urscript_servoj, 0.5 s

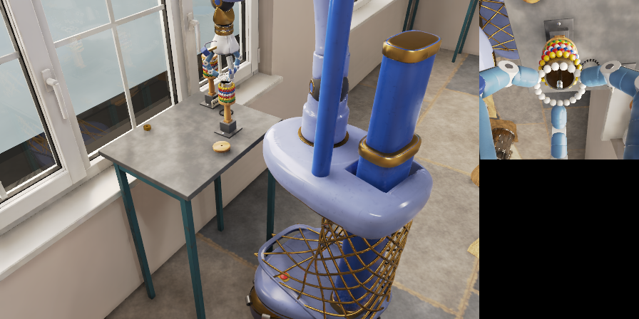R joints 33 5 56 116 -5 61 46, 389 126 1017, 0 0 -100, 94 -35 0, 48, tips 0 -32 134, 28 16 135, -28 16 135. Torso joints 499. Base. Camera -609 891 1609, 62 -51 -60, -64 -76 -2
servoj([0.5791, 0.0873, 0.9859, 2.0312, -0.0791, 1.0670, 0.8026])
rq_move(169)
set_thumb([0.000, -0.032, 0.134])
set_index([0.028, 0.016, 0.135])
set_middle([-0.028, 0.016, 0.135])
set_torso([0.499])
set_base([0.000, 0.000, 0.0000])

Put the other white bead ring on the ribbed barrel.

servoj([0.5693, 0.1047, 0.9816, 2.0515, -0.0989, 1.0363, 0.8197])
rq_move(195)
set_thumb([0.000, -0.013, 0.124])
set_index([0.003, 0.004, 0.120])
set_middle([-0.006, -0.002, 0.120])
